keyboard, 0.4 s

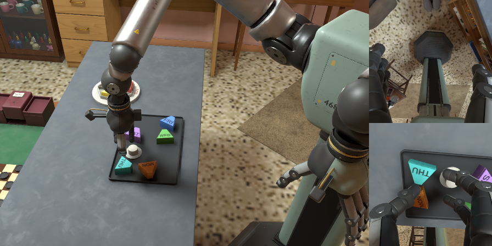R -155 742 726, 0 100 0, -10 0 100, 110, tips 0 -25 145, 23 27 147, 0 103 128, -23 27 146. L 263 521 369, 0 100 0, -70 0 71, 126, tips 0 76 145, 23 -74 147, 0 -74 147, -23 -74 147. Base. Camera 836, 2 67 75, 100 -4 0

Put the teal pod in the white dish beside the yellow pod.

R> d9 f16 s28 q11 x1
